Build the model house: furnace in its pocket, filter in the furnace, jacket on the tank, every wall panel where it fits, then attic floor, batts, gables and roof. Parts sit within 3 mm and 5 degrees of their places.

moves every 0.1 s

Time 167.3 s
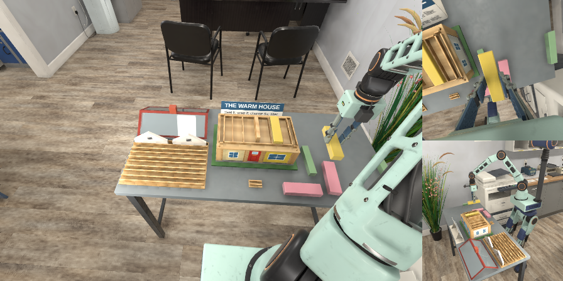C551 R611637360500600499599500488036e575519294

R452501515500498501500
R452501515e485496507
R451500516
R452500516500499500500
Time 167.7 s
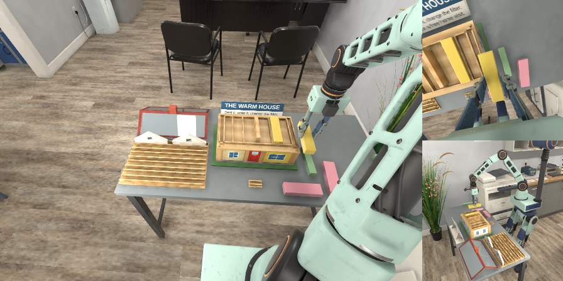C551 R587637368500600499599500489036e568517297

R451499516
R450499516500499501500
R451499516500499501500
R452500516500499501500
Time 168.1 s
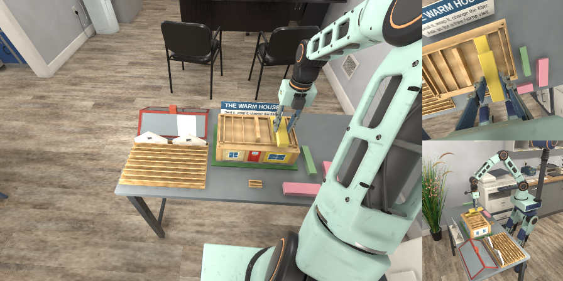C551 R565637375499600499600500491036e559517302

R452500516500499500500
R451500517500499500500
R451500517500498501500
R453500515e485508513
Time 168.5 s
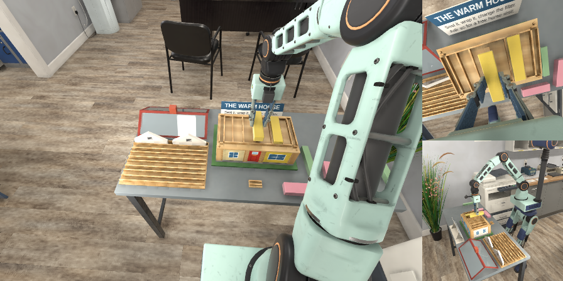C551 R544637382499600498600500493036e551519309

R459502513
R467505512501500500500
R479510508
R491513504
